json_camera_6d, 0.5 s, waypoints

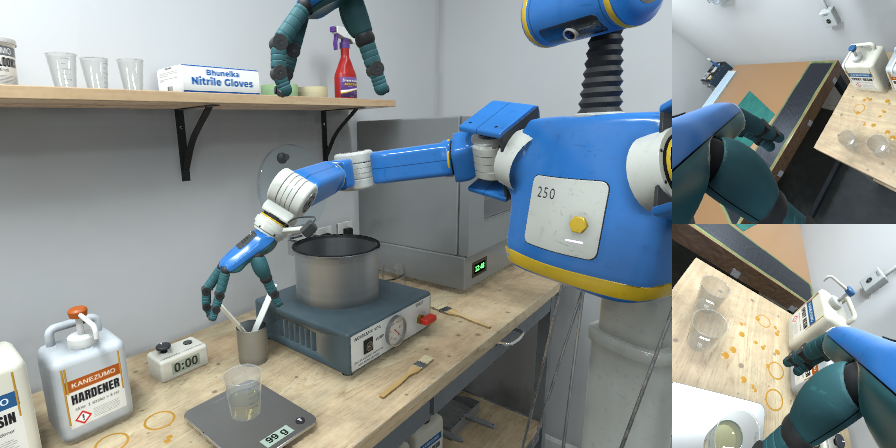R -162 148 789, 4 98 21, -93 11 -36, 96, tips 15 -13 123, 22 105 125, 4 107 126. L -3 -155 489, 4 98 21, 93 -11 36, 96, tips 15 12 123, 21 -106 124, 4 -106 125. Base. Camera 549, -4 -98 -21
{"right": {"position": [-0.162, 0.148, 0.789], "rotation": [0.371, 0.177, -0.912, -0.928, 0.110, -0.356], "gripper": 0.096, "thumb": [0.015, -0.013, 0.123], "index": [0.022, 0.105, 0.125], "middle": [0.004, 0.107, 0.126]}, "left": {"position": [-0.003, -0.155, 0.489], "rotation": [-0.376, -0.178, 0.909, 0.926, -0.112, 0.361], "gripper": 0.096, "thumb": [0.015, 0.012, 0.123], "index": [0.021, -0.106, 0.124], "middle": [0.004, -0.106, 0.125]}, "base": [0.000, 0.000, 0.000]}

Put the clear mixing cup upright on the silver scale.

{"right": {"position": [-0.162, 0.145, 0.788], "rotation": [0.371, 0.177, -0.912, -0.928, 0.111, -0.356], "gripper": 0.096, "thumb": [0.015, -0.013, 0.123], "index": [0.022, 0.106, 0.124], "middle": [0.004, 0.107, 0.125]}, "left": {"position": [-0.003, -0.155, 0.489], "rotation": [-0.376, -0.178, 0.909, 0.926, -0.111, 0.361], "gripper": 0.096, "thumb": [0.015, 0.012, 0.123], "index": [0.021, -0.106, 0.124], "middle": [0.004, -0.106, 0.125]}, "base": [0.000, 0.000, 0.000]}
